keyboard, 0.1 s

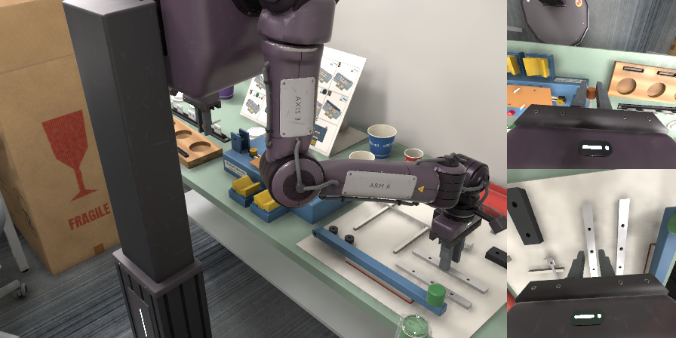R 368 747 822, 0 100 0, -78 0 -63, 26. L -168 633 1255, 0 100 -1, -64 0 77, 17. Base. Camera 779, -3 52 85, 100 6 0

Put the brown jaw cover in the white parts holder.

R> a6 r6 w6 e5 z3 L> x17
